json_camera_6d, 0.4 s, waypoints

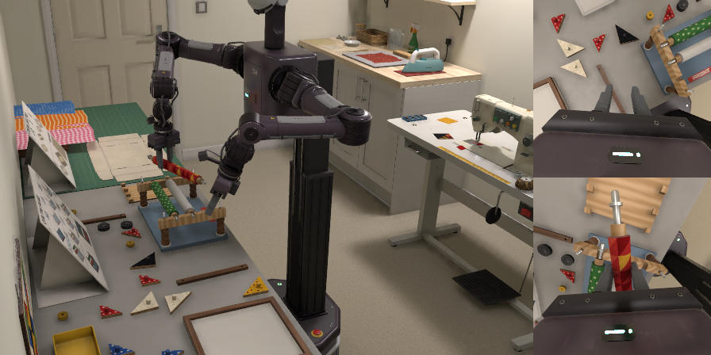R -370 -50 2126, -2 91 41, 70 -28 66, 31. L -165 89 1714, -43 80 42, 12 -40 91, 34. Base. Camera 997, 1 -91 -41
{"right": {"position": [-0.370, -0.050, 2.126], "rotation": [-0.716, -0.300, 0.630, 0.697, -0.278, 0.661], "gripper": 0.031}, "left": {"position": [-0.165, 0.089, 1.714], "rotation": [-0.893, -0.444, -0.075, 0.125, -0.405, 0.906], "gripper": 0.034}, "base": [0.000, 0.000, 0.000]}

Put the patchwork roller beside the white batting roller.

{"right": {"position": [-0.288, -0.018, 2.082], "rotation": [-0.410, -0.377, 0.831, 0.912, -0.157, 0.379], "gripper": 0.000}, "left": {"position": [-0.164, 0.089, 1.714], "rotation": [-0.893, -0.444, -0.076, 0.125, -0.405, 0.906], "gripper": 0.034}, "base": [0.000, 0.000, 0.000]}
